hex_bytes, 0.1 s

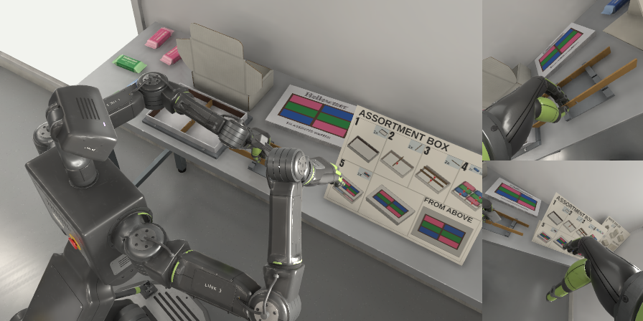R 130 1031 771, 0 100 0, 75 0 66, 96, tips 15 -12 123, 21 106 124, 4 106 125, -13 107 122, -28 104 102. L 14 1271 1079, 0 100 0, -55 0 -83, 0, tips 15 -41 124, 23 -54 125, 7 -54 125, -10 -40 62, -21 -39 56. Base. Camera 1329, -3 76 64, 100 3 0

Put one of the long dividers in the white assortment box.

8068017FF8008008000008008008008008008008008008008008008008008008006E17CD7BF8027FE7CDFFF8008008008008008008008008008018017F0800800800800800800
